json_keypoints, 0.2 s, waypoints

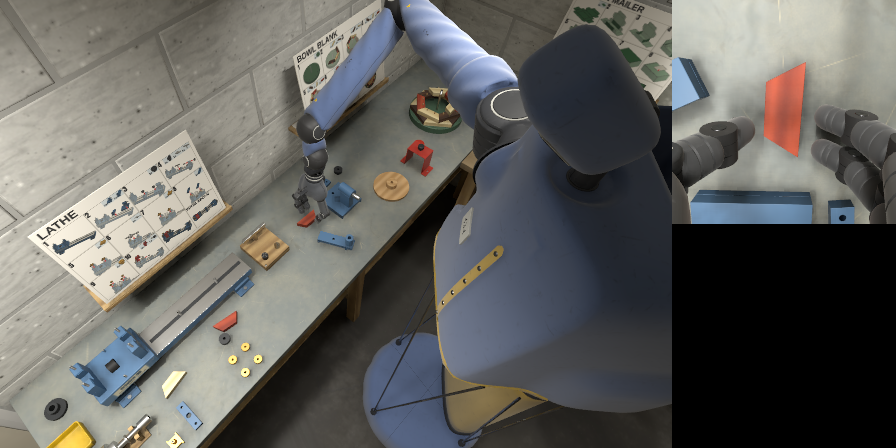R 527 -431 889, 9 11 -99, 77 -63 0, 47, tips 0 -35 177, 15 34 179, -15 34 178. Base. Camera 370 380 2106, 4 -53 -84, -100 -8 0
{"arm": {"points": [515.8, -444.2, 1007.5, 500.7, -409.4, 888.9, 552.5, -451.7, 888.7], "thumb": [0.0, -35.3, 176.9], "index": [15.2, 33.9, 178.6], "middle": [-15.2, 34.2, 178.1]}, "base": [0.0, 0.0, 0.000]}

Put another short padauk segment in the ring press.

{"arm": {"points": [515.4, -443.4, 995.9, 500.7, -408.5, 877.3, 552.3, -450.7, 877.2], "thumb": [0.0, -35.2, 176.9], "index": [15.2, 33.2, 178.6], "middle": [-15.2, 33.6, 178.1]}}
